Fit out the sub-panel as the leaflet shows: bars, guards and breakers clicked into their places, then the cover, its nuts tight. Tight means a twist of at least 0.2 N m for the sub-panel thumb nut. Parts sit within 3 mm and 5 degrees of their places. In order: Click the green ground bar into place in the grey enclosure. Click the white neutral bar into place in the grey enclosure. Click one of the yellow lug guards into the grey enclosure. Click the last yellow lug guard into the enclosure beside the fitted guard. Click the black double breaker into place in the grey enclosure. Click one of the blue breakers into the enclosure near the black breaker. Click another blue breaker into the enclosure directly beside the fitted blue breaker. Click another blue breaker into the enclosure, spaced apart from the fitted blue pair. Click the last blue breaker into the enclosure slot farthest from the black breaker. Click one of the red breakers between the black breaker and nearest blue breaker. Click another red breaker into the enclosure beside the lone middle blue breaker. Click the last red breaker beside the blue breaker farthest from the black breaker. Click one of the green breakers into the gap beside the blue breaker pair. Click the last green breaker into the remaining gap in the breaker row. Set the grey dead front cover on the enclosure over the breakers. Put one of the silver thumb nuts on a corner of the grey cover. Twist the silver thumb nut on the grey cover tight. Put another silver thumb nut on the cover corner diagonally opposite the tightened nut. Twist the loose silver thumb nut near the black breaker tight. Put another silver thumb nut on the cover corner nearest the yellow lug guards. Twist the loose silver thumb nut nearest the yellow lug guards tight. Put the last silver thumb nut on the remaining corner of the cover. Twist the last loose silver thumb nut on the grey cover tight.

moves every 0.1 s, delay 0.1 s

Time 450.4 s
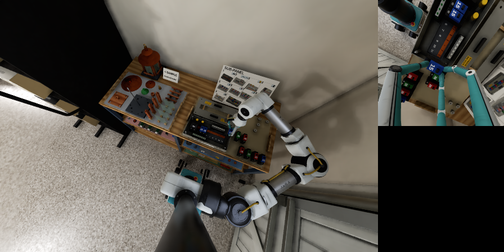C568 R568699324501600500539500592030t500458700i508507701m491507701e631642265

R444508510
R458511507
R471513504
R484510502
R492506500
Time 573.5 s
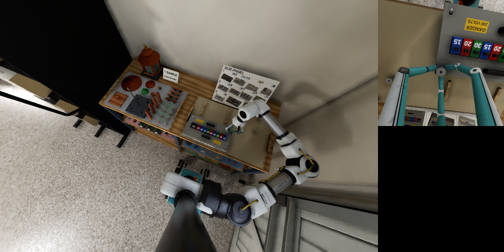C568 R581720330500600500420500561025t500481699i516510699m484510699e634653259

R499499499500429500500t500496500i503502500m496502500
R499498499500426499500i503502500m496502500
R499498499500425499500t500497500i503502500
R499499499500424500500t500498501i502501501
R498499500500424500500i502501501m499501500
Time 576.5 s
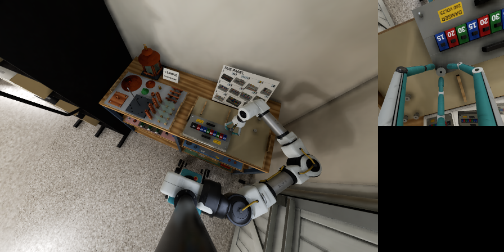C568 R581721330500600500467500594037t500475700i522513700m478513699e634651259

hold
Rt500503500i498498500m502499500
R498499499500501500500t500509500i493496500m507496500
R498499499500502500500t500511500i490494500m510494500
R498499499500504500500t500504499i494497499m505497499
R499499500500506499500t500509497i489493496m511493496
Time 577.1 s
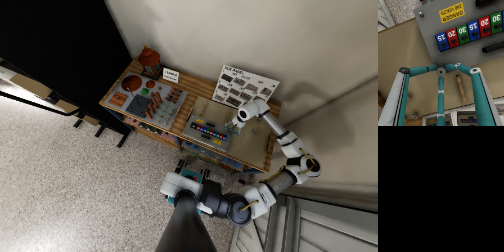C568 R581721330500600500468500595023t500482700i516509700m484510700e634651259

R499499500500511499500t500515494i482489492m518489492
R499499500500528500500t500516494i481489492m519489492
R499498499501548500500
R499498499501563500500m517488493
R498498500500571500500t500514495i480491492e501499498
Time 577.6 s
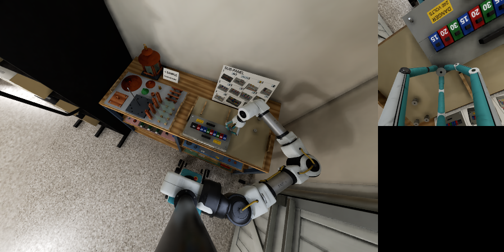C568 R581721330500600500503500600020t500484698i515507699m486510698e634652259

R498498500500573500500
R498498500500574500500
R499498500500575500500
R499498499500575500500
R499498499500575500500
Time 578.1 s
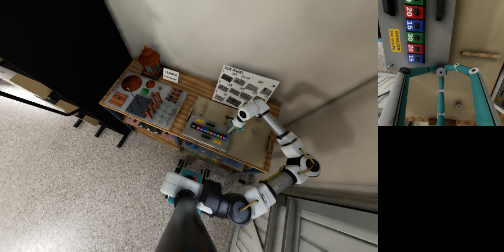C568 R581721330500600500586500551020t500484698i515508699m486509699e634652259

R499498499500575500500e501499498
R499499499500575500500
R499498499500575500500i480491492m516487493
R498498499500575500500
R498498499500575500500
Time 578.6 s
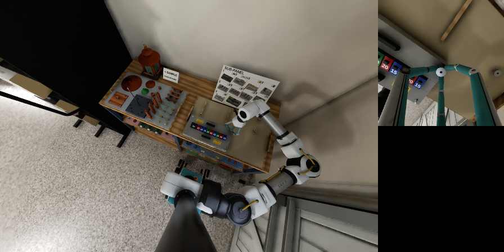C568 R581721330499600500588501453020t500484698i515508699m486509698e635652259

R498498499500575500500
R498499499500575500500e501499498
R498499499500575500500
R498498499500575500500
R498498499500575500500
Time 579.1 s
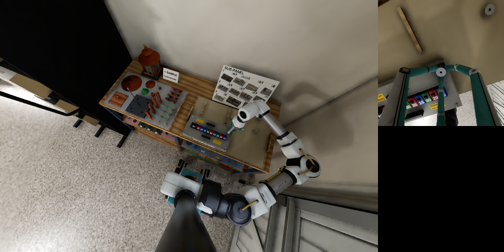C568 R581721330500600500505500400020t500484698i515508699m486509698e634652259

R498498499500575500500
R498498500500575500500
R498499500500575500500e500500500
R498499500500575500500
R498498500500575500500
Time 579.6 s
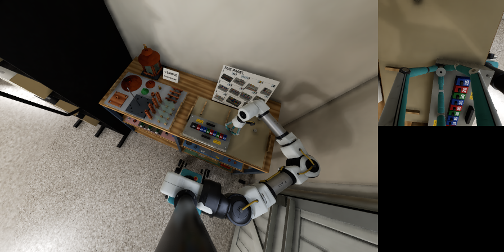C568 R581721330500600500417500444020t500483698i515508699m485509698e634653259

R498498500500575500500
R499498500500575500500
R499498500500575500500
R499498500500571500500e501500498
R499499500500552500500
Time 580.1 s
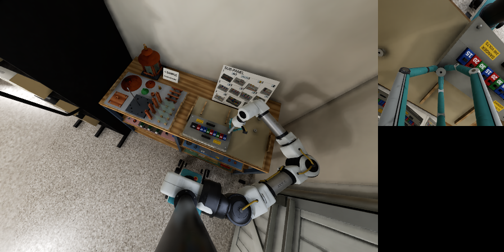C568 R581721330500600500409500542020t500483698i514508699m485508698e634653259

R499498500500530500500
hold
hold
hold
hold
